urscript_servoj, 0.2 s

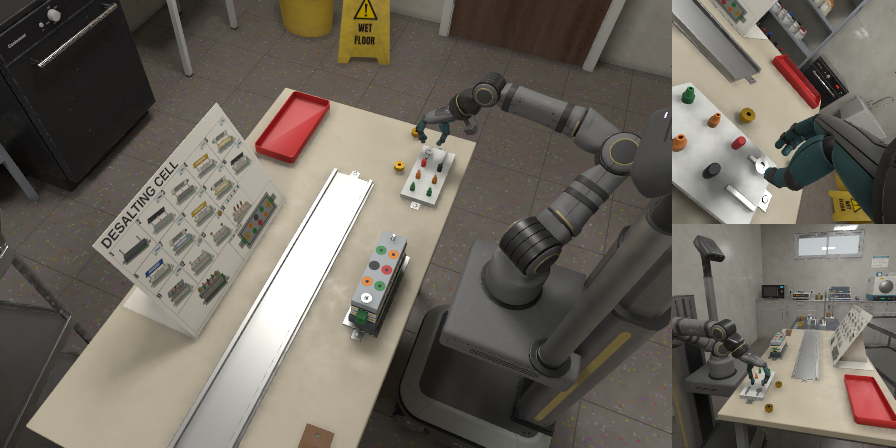R joints -52 -59 -73 115 -48 54 -10, 359 -250 68, 0 1 -100, 100 0 0, 27, tips 12 20 104, 20 59 105, 5 59 105. Torso joints 386. Base. Camera 189 754 1033, 24 -54 -80, -92 -40 0
servoj([-0.9035, -1.0236, -1.2689, 2.0040, -0.8416, 0.9485, -0.1760])
rq_move(169)
set_thumb([0.012, 0.020, 0.104])
set_index([0.020, 0.059, 0.105])
set_middle([0.005, 0.059, 0.105])
set_torso([0.386])
set_base([0.000, 0.000, 0.0000])

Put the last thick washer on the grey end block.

servoj([-0.8992, -1.0273, -1.3116, 2.0407, -0.8692, 0.8945, -0.1753])
set_thumb([0.013, 0.020, 0.104])
set_index([0.020, 0.060, 0.105])
